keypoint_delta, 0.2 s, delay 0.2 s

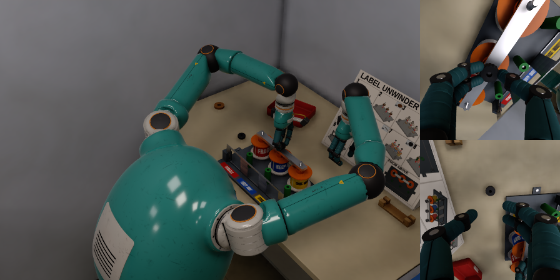R 400 1100 1278, 0 100 1, -84 1 -54, 38, tips 0 -28 145, 12 27 147, -12 27 146. L 214 1126 1376, 0 100 1, -48 1 -88, 19, tips 0 19 144, 12 -17 146, -12 -17 145. Base. Camera 2104, -1 63 78, 100 2 0

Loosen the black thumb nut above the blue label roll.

R500500500497501498504501503t500500500i500500500m500499500 L501499502530500511471500486t500473487i500521491m500520492 B500500500
